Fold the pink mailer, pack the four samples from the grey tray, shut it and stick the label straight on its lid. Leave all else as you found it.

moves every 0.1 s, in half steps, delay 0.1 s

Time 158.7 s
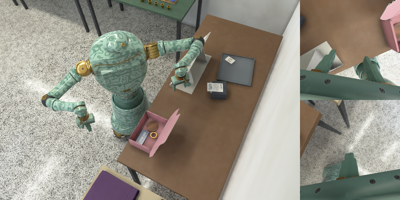C558 R372889433507597475404500472000e306857475 L532870498499600500408499461068e558832565

L610500503503470497500
L608502505501470496500
L588502504500470497500
L566502503501470498500
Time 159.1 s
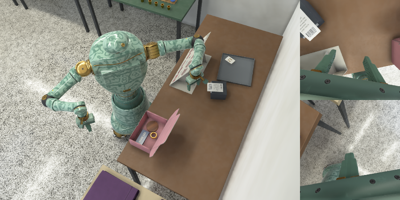C558 R372889433507597475404500472000e306857475 L551870499499600501417500444068e558834568

L537500500501480498500
hold
hold
hold
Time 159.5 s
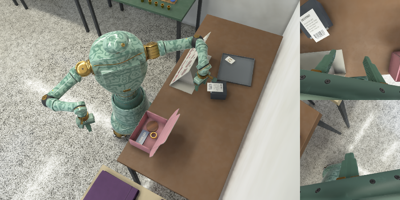C558 R372889433507597475404499472000e306857475 L560870499500600501426500432068e558835568

B499501500
B498503500
B495507500
B491511500
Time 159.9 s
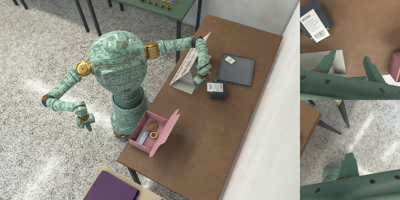C558 R373889434507597475404500472000e307857477 L561870500500600501426501432068e559835570

L502500504 B488516500
B486519500
B483523500
B481526500
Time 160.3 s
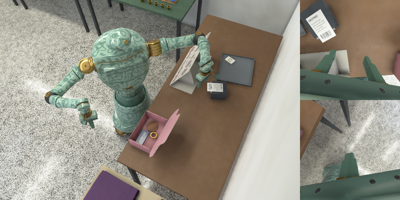C558 R377889440507597475404499472000e311857482 L565870506500600501426501433068e563835575

B478529500
B476532500
B474535500
B472538500
